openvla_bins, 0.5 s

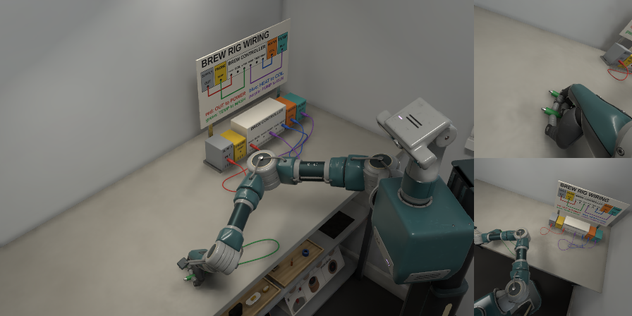R -133 362 1432, -23 82 53, -35 -58 74, 0, tips 18 35 105, 19 57 107, 6 43 70, -10 40 62, -21 40 56. Base. Camera 1161, -1 -79 -62

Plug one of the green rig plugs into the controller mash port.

128 109 114 128 128 128 1 128 126 129 128 130 129 128 128 125 128 128 125 127 129 125 128 128 128
